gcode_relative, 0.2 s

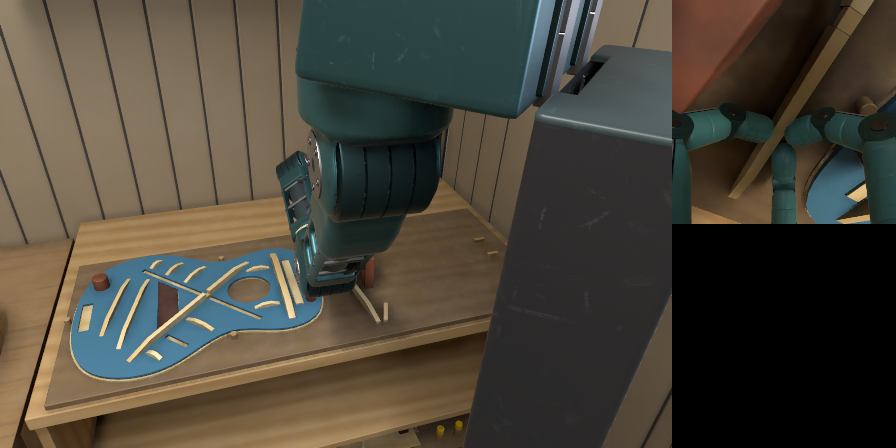R 385 -381 19, 0 0 -100, 57 83 0, 12, tips 0 -18 137, 9 5 137, -13 8 136. Base. Camera -124 366 665, 47 -71 -52, -83 -56 0

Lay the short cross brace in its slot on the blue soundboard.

G91 G1 X-0.1 Y0.5 Z4.0 A0.0 B0.0 C0.0 S0.0
M100 (thumb) 0.0 4.8 -3.2
M100 (index) -5.8 -3.9 -4.9
M100 (middle) 6.2 -3.4 -4.5
